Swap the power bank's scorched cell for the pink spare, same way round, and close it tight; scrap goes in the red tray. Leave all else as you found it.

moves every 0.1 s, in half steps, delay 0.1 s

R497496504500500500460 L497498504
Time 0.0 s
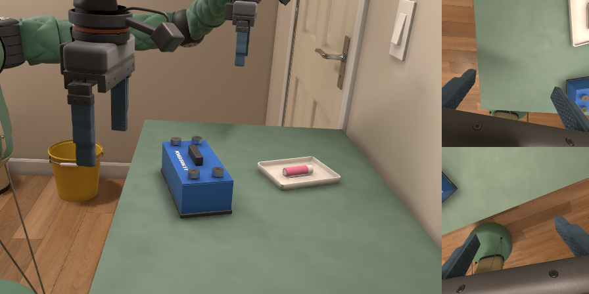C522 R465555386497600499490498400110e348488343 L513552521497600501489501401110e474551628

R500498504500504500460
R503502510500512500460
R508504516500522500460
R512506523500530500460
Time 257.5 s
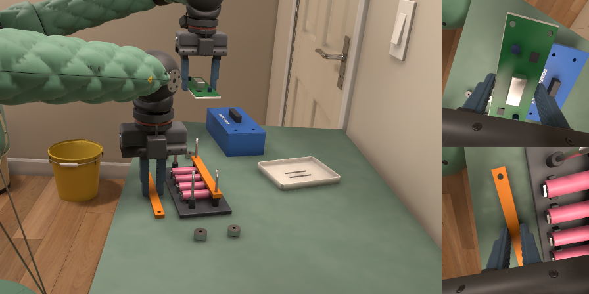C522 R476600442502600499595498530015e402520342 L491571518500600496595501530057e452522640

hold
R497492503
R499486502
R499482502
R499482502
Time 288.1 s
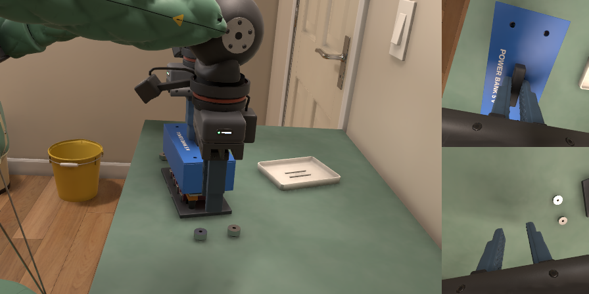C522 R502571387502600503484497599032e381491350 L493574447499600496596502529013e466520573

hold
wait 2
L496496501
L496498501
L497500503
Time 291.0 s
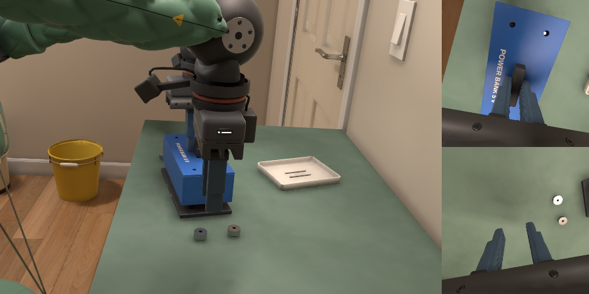C522 R502571387502600503484497599032e381491350 L493579447499600496596502529013e467523573

L499508502e501506487
L499506502e501506487
hold
hold
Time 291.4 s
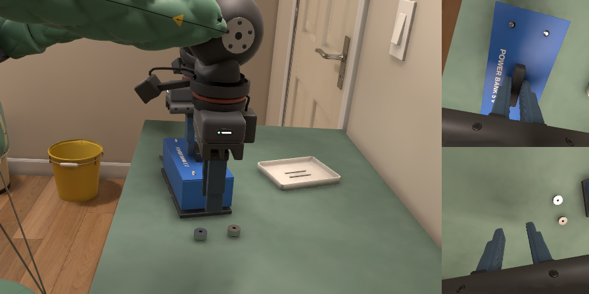C522 R502571387502600503484497599032e381491350 L493582447499600496596502529013e467523573

L499496502
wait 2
L499500502
L499504502
L499506502
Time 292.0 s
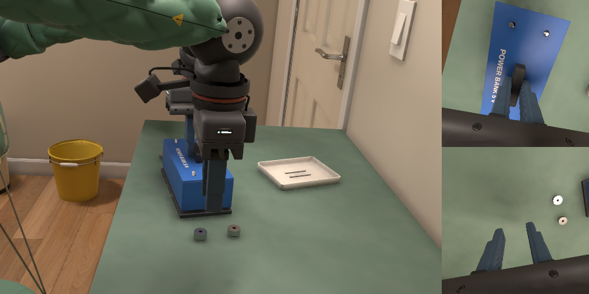C522 R502571387502600503484497599032e381491350 L493582447499600496596502529013e467524574

L499506502
hold
hold
L499500502500500500523
hold
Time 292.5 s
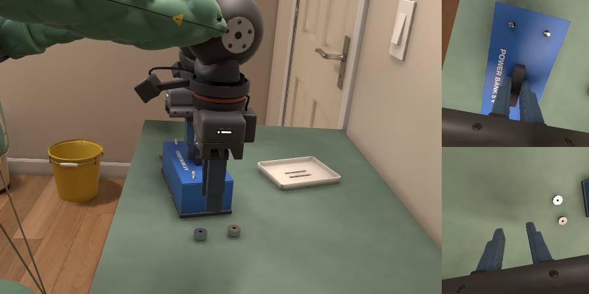C522 R502571387502600503484497599032e381491350 L493583447499600496596502529013e467524574

hold
hold
L496494501
L496474501
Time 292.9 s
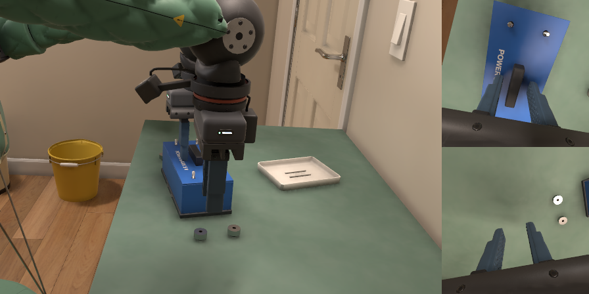C522 R503571387502600503484497599032e381491350 L493584447499600496596502529036e467525574

L496458501
L499466502
L499486502
hold
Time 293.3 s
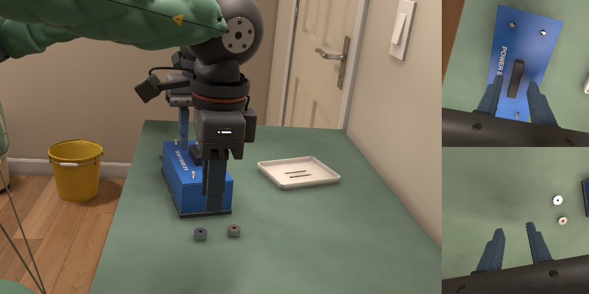C522 R502571387502600503484497599032e381491350 L493578447500600496596502529036e466522574

hold
hold
L496480501500500500524
L497460503
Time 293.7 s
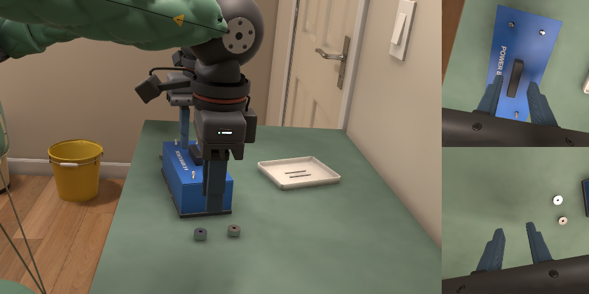C522 R502571387502600503484497599032e381491350 L493578447499600496596502529036e466522574

L498442515
L500432529
L502440553
L505456573
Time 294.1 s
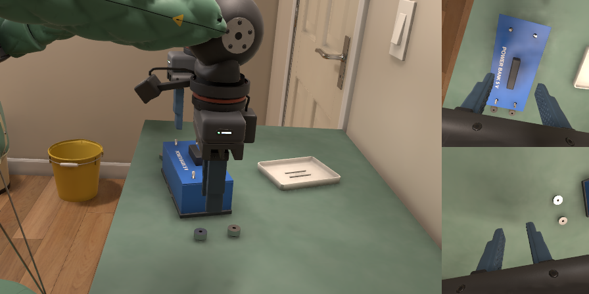C522 R502571387502600503484497599032e381491350 L493565451499600496596502529060e464516579

L508468583
L507474585
L507482587
R496498501 L509486587
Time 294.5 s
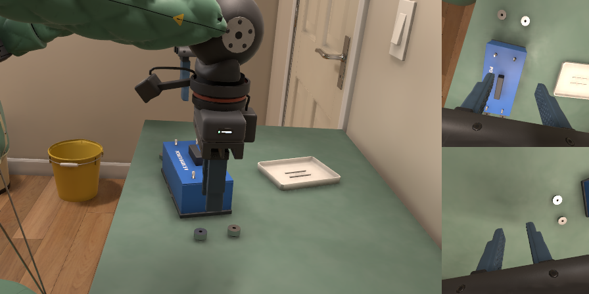C522 R502571387502600503484497599032e381491350 L495560467499600495596502529060e463514592

R496502509 L511488586e492502562
R495506520 L510488582502500499500
R492512533 L509486587
R491516542500502500500e528492513 L507486587
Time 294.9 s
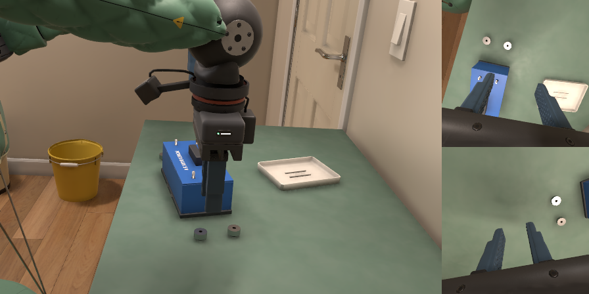C522 R502572389502600503484497599032e382491350 L497558485500600496596501529060e460513608

R492518546e529488517 L507488585
R492522546500502500500 L509490587
R491524544499502498500 L508492583
R491526542499502498500 L509492580
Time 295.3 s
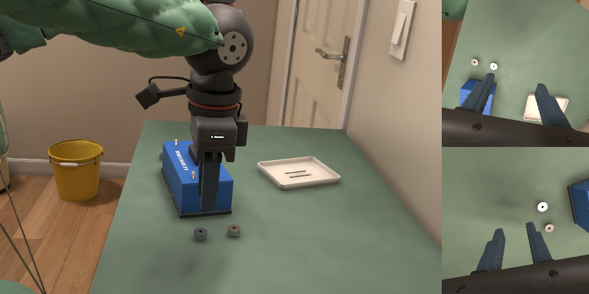C522 R500578399502600502486498599032e385488352 L500556506500600496596501529060e455515628

R490526540500502500500 L508492583
R492530538 L507490585
R492534533500502500500e537498515 L507488585e476508556
R493540527e539500514 L508488583e475508552
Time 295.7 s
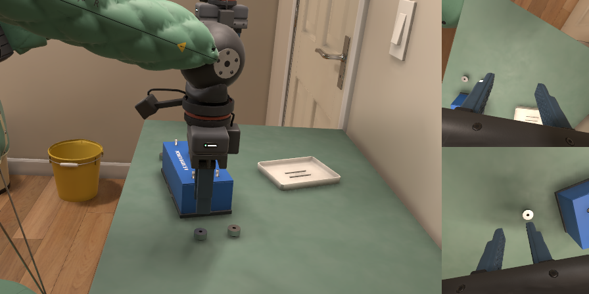C522 R499584406502600502486498599032e388488354 L501555521500600496596501529060e451517638

R497540519500502500500e538506510 L506490567e482510540
R499544513e538512508 L505494548
R498536507500502500500e533512506 L503496526
R497524505e526508505
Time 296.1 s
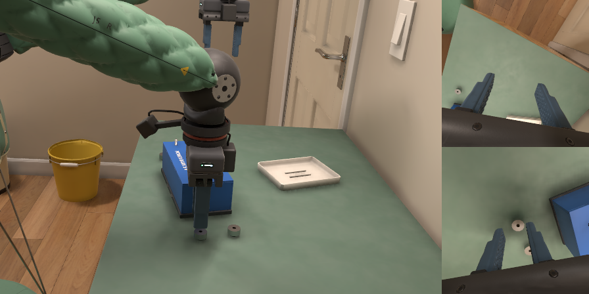C522 R499594411502600502488498599032e393488356 L503553536500600496596501529060e445518648

R499516502e524506506
R499512502e522506504
R499508502e522508504
R499508502e520506505
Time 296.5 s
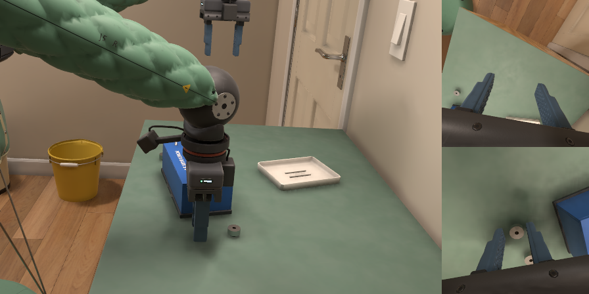C522 R499599411502600502489498599032e395489356 L503553537500600496596501529060e445518649

hold
hold
hold
R496496501
hold
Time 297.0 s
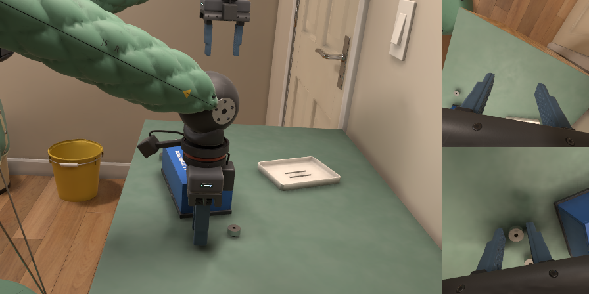C522 R499600411502600502489498599032e396490356 L503553537500600496596501529060e445518649

hold
R496496501
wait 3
R501496502
R502498501
R502498501
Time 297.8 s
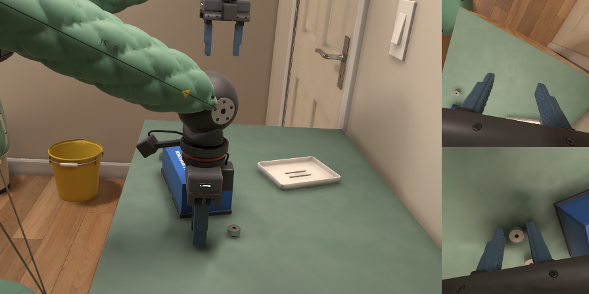C522 R499600411502600502489498599032e396490356 L503553537500600496596501529060e445518649

R502496501
hold
hold
hold
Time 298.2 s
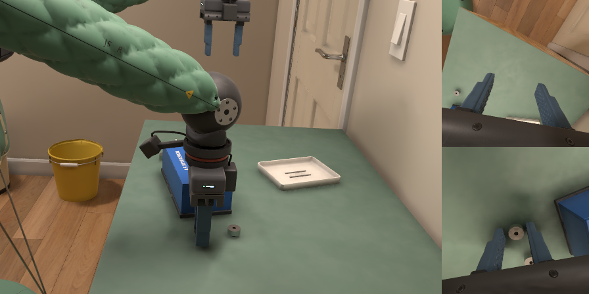C522 R500600411502600502489498599032e397490356 L503553537500600496596501529060e445518649

R496496501500500500494
hold
hold
R499496502499500498494
R499496502499500498494
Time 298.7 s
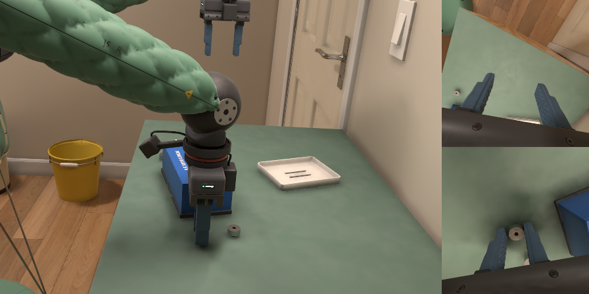C522 R500600411502600502489498599022e397490356 L503553537500600496596501529060e445518649

R498496501500500500494
R498496501500500500494
hold
R497496503500500500494
hold
R498496501
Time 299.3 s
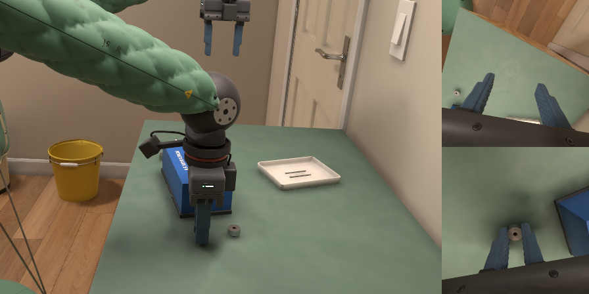C522 R500600411502600502489498599019e397490356 L503553537500600496596501529060e445518649

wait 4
R499496502
hold
hold
hold
R496486501
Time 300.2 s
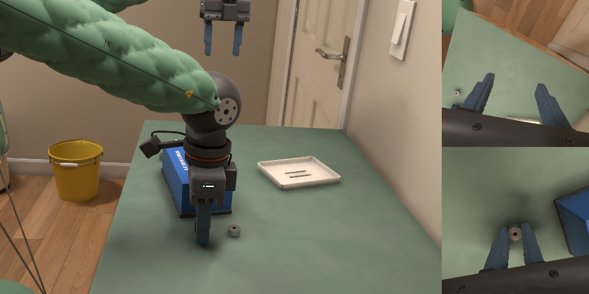C522 R500600411502600502489498599019e397490356 L503553537500600496596501529060e445518649

R496476501
R499470502
R499466502500498500500e508492508
R498452501500494500500e502490508
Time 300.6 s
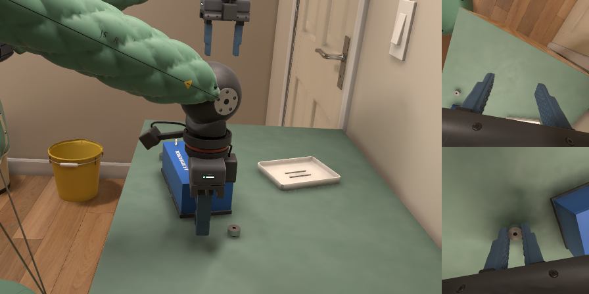C522 R500596411502600502488498599019e395490356 L503553537500600496596501529060e445518649

R498438501500494500500e495490505
R497432503500494500500e495490505
R496432507500494500500e496486509
R493438519500492500500
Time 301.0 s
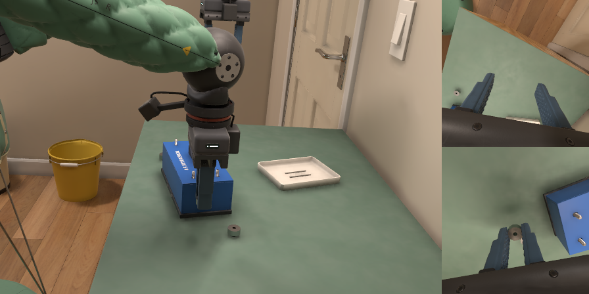C522 R500584412502600503484498599019e391487356 L503553537500600496596501529060e445518649

R489448530498494501500
R486462547498494501500
R485478560500494500500
R485490568500492500500e535506507
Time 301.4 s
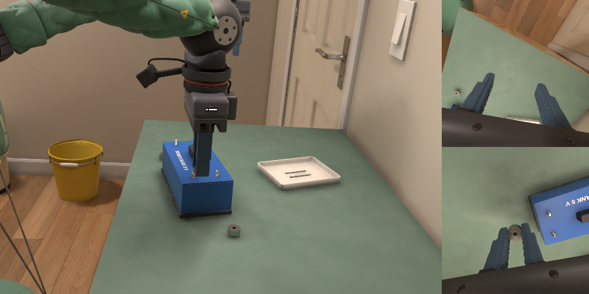C522 R497575419502600502479498598019e389483358 L503553537500600496596501529060e445518649

R484498564500494500500e538516502
R487508545502496499500e533510506
R491512527502496499500
R495504514
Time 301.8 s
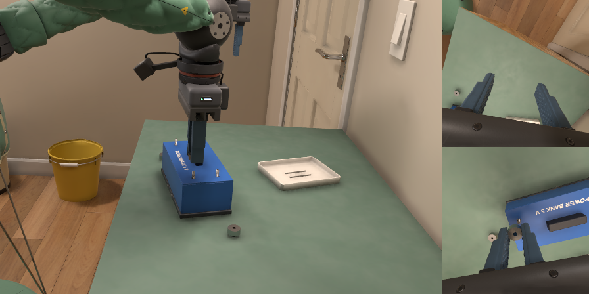C522 R495576431502600502475498597019e393483359 L503553537500600496596501529060e445518649

hold
hold
hold
R498502501
R498506501
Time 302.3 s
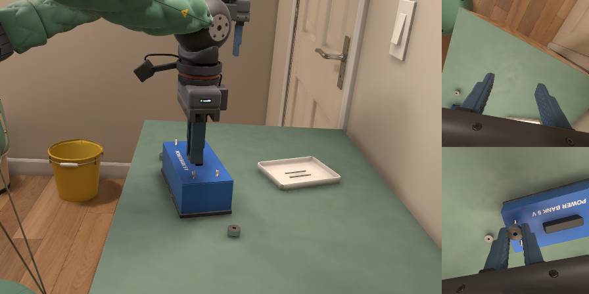C522 R495576432502600503474498597019e394484360 L503553537500600496596501529060e445517649

R498510501
R496512501
R496510501
R498506501
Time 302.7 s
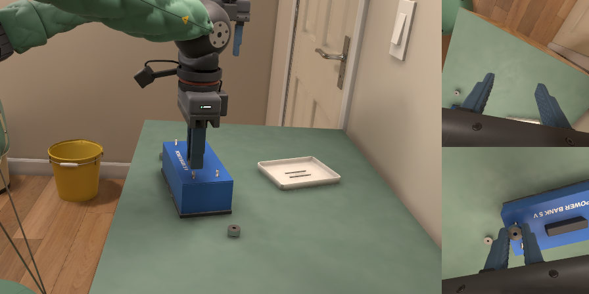C522 R495579432502600503474498597019e395484359 L503553537500600496596501529060e445517649

hold
hold
hold
R497498503
hold
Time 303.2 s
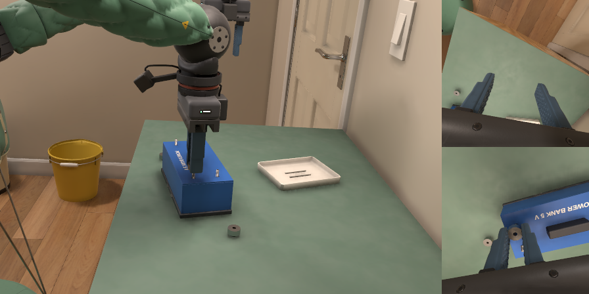C522 R495580431502600503474498597019e395485359 L503553537500600496596501529060e445517649

R497498503
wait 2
R496498501
R496500501
R498502501
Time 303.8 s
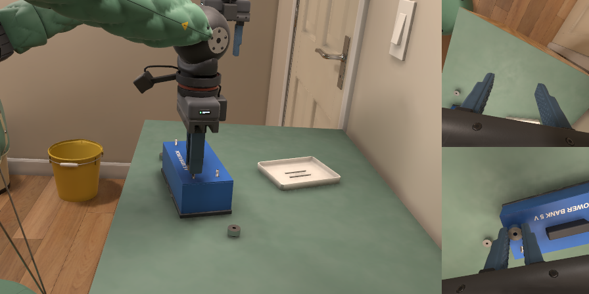C522 R495581432502600503474498597019e395485359 L503553537500600496596501529060e445517649

R499504502
R499504502
R498500501
R496498501
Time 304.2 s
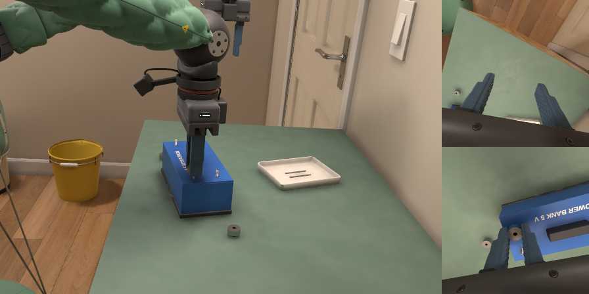C522 R495582432502600503474498597019e396485359 L503553537500600496596501529060e445517649

hold
hold
hold
R497500503
R497502503
